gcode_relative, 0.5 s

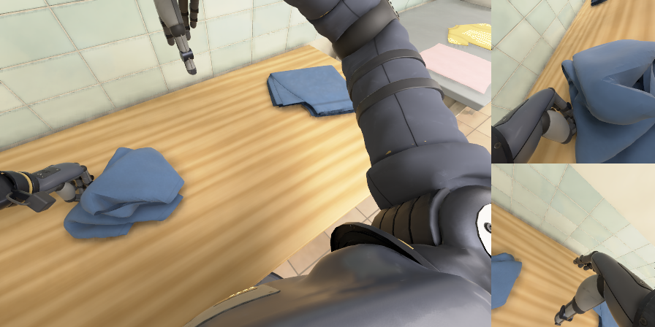R 501 -91 1106, 0 0 -100, 100 0 0, 96, tips 15 -12 123, 21 106 124, 4 106 125, -13 107 122, -28 104 102. L 501 223 816, 0 0 -100, -81 59 0, 0, tips 17 -35 123, 22 -49 125, 5 -47 124, -12 -47 122, -28 -49 109. Base. Head -26 54. Camera 115 -32 1281, 52 -25 -81, -44 -90 0

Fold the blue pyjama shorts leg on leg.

T2 G91 G1 X1.1 Y1.8 Z15.0
T2 M100 (thumb) 0.6 -1.9 -0.7
